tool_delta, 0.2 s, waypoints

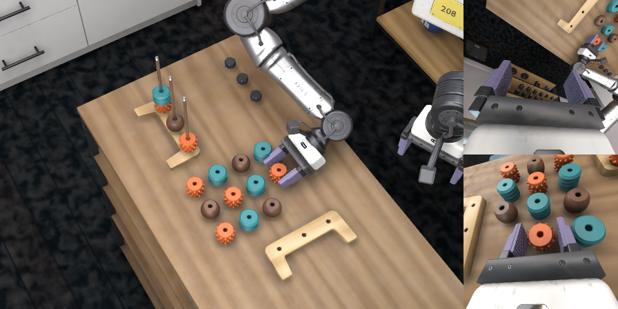R 109 1490 893, -78 42 -47, -52 0 86, 53. L 360 1131 706, 0 100 0, -81 0 58, 94. Camera 1516, 0 85 53, 100 0 0

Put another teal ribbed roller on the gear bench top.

R530503471500500500500 L500500500
